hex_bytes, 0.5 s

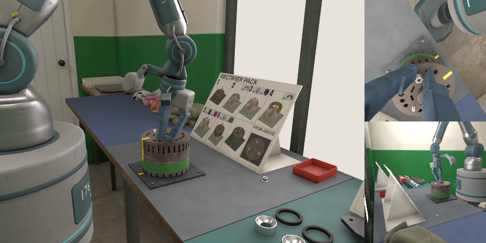R -54 264 786, -20 97 11, -87 -23 44, 17. Camera 399, 0 27 96, 100 0 0

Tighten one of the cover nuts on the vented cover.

81A7CE7F57FA8FA3A8CEC
